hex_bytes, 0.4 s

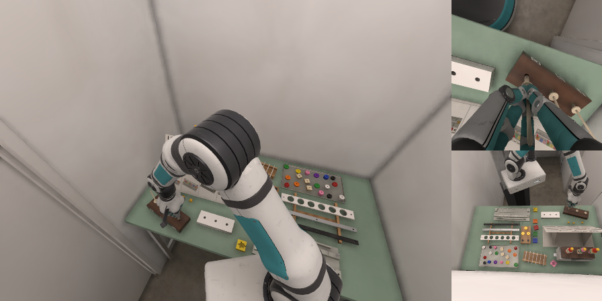R -216 765 365, 0 100 0, -59 0 81, 0, tips 0 -7 147, 8 -1 151, 5 8 150, -4 8 148, -7 0 150. Base. Camera 877, 0 72 70, 100 0 0

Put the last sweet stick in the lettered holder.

80B7F8833800800800FCE8008008007F48037F37EC8028007F080280A800800800800800800
